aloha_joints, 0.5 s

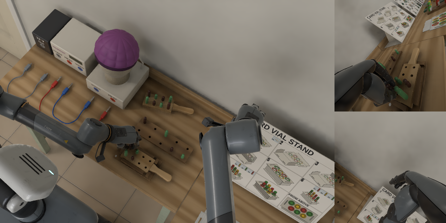R joints 7 126 17 118 110 -61 39, 520 -312 467, 0 0 -100, 100 0 0, 96, tips 17 -13 122, 29 106 123, 6 107 125, -18 107 121. L joints 40 51 -81 124 10 -48 60, 433 -18 56, 6 -10 -99, -74 66 -11, 6, tips 16 -35 123, 24 -58 125, 6 -58 124, -14 -43 56. Torso joints 706. Camera 34 -280 1439, 39 14 -91, 53 -85 9
[0.695, 0.896, -1.408, 2.169, 0.175, -0.845, 1.051, 0.07, 0.016, -0.035, 0.123, 0.024, -0.058, 0.125, 0.006, -0.058, 0.124, -0.014, -0.043, 0.056, 0.115, 2.199, 0.292, 2.054, 1.921, -1.070, 0.684, 1.00, 0.017, -0.013, 0.122, 0.029, 0.106, 0.123, 0.006, 0.107, 0.125, -0.018, 0.107, 0.121, 0.706]

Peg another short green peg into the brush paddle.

[0.691, 0.897, -1.409, 2.168, 0.171, -0.844, 1.051, 0.15, 0.016, -0.031, 0.123, 0.025, -0.062, 0.125, 0.006, -0.062, 0.124, -0.014, -0.042, 0.061, 0.114, 2.198, 0.292, 2.054, 1.921, -1.070, 0.684, 1.00, 0.017, -0.013, 0.122, 0.029, 0.106, 0.124, 0.006, 0.107, 0.125, -0.018, 0.107, 0.121, 0.706]
